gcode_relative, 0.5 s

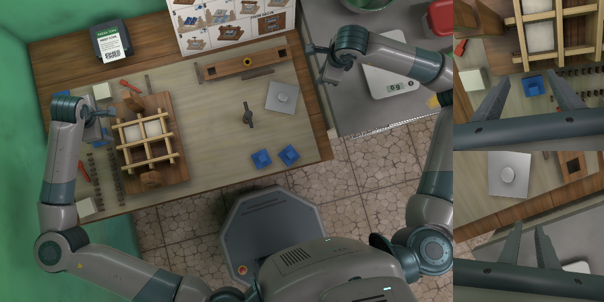R 594 -240 142, 0 -1 -100, 84 -54 0, 24. L 648 465 113, 0 -1 -100, -100 5 0, 72. Base. Camera 358 155 1199, 9 -3 -100, -30 -95 0

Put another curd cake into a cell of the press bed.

T1 G91 G1 X0.5 Y-0.5 Z-0.4
T2 G91 G1 X103.5 Y-4.3 Z-6.2 A0.0 B0.3 C-0.1 S74.9
